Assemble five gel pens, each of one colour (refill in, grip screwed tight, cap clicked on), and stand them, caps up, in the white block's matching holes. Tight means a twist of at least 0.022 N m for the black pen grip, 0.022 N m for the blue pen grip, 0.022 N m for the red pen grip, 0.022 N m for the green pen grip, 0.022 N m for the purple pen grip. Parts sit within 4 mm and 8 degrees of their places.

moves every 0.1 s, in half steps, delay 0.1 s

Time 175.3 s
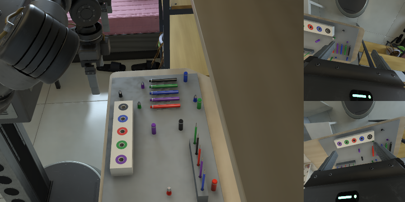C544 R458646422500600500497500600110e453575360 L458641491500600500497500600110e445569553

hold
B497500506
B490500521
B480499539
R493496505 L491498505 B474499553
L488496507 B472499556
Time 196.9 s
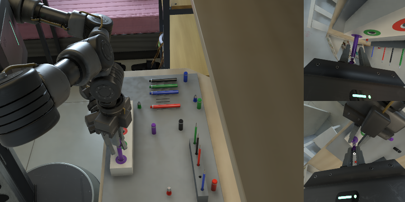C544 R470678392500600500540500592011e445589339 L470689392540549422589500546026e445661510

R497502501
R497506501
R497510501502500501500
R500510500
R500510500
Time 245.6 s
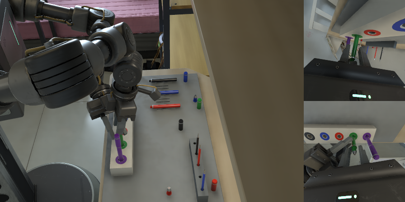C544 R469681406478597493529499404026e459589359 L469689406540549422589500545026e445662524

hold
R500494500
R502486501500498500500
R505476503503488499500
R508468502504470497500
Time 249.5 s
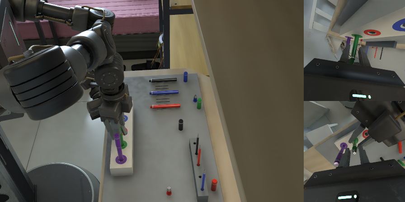C544 R470680406500600499523500597026e453587351 L469689406540549422589500545026e445662524

hold
hold
hold
hold
hold
R500500500500516500500 L500500500500500500474
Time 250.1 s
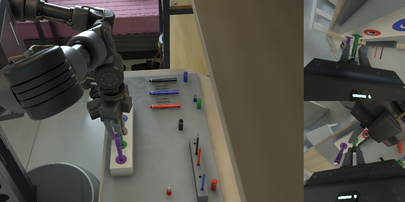C544 R470680406500600499523500597011e453587351 L469689406540549422589500545026e445662524

R500500500500538500500e497496501
R500500500500572500500
R500500500500600500500
R500500500500620500500e501500498
R500500500501628498500
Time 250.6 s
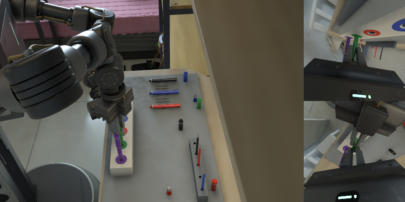C544 R470680406500600499561501579011e453587351 L469689406540549422589500545012e445662524

R500500500501632498500e498498499
R499500502501630498500
R500500500500632500500
R502500501500632500500e500500500
R502500501500632500500
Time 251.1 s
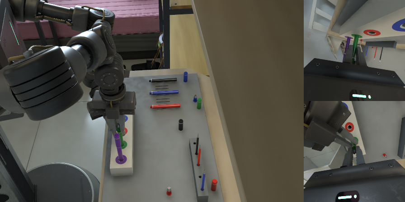C544 R470680406500600500598500482011e454587351 L469689406540549422589500545012e445662524

R502500501501630498500e497496501
R500500500501630498500
R500500500499632497500
R500500500498632499500e501500503
R502500501500630500500
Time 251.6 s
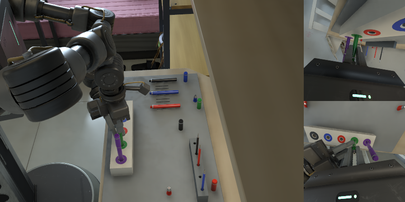C544 R470680406500600500528500404011e453587350 L469689406540549422589500545012e445662524

R502500501500632500500e499498502
R502500501500632500500
R500500500500632500500e499496502
R500500500501630498500
R500500500501632498500
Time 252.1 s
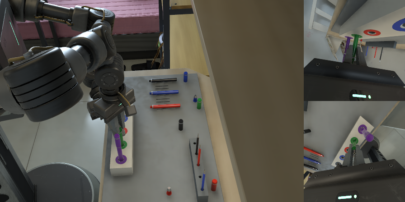C544 R470680406500600500427500432011e453587351 L469689406540549422589500545012e445662524

R500500500500630500500e502500501
R502500501500630500500
R502500501500632500500
R500500500500632500500e499500502
R500500500500626500500
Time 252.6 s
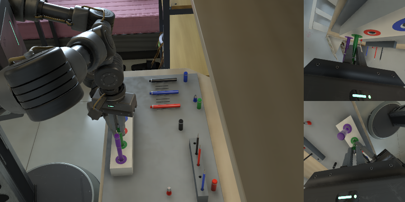C544 R470680406500600500406500535011e454588351 L469689406540549422589500545012e445662524

R500500500500602500500
R500500500500566500514
R500500500501502498513e497496501
R500500500501442498500e496494500
R499500502500396500500
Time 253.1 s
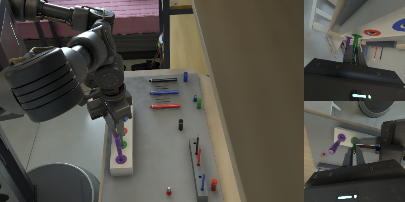C544 R470680406500600500449500586017e454588351 L469689406540549422589500545012e445662524

R500500500500376500500
R500500500500370500500e500500500
R500500500500368500500
R499498502498368499500
R497498501498368499500e499498502
